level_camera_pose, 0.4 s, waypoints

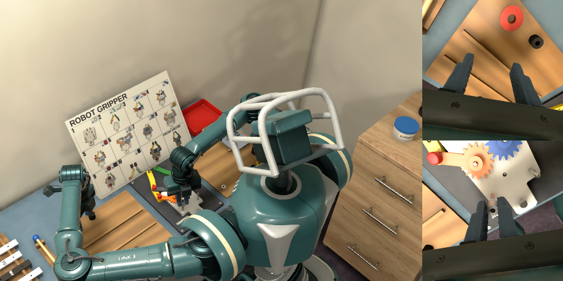R -48 1320 1027, 0 100 0, 94 0 35, 15. L -345 1278 912, 0 100 0, 30 0 95, 52. Base. Camera 1386, 2 71 70, 100 -3 0
R488830507500600500594500535015 L414819478500600500530500595052 B500500500

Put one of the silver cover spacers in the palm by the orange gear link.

R488836507500600500594500535008
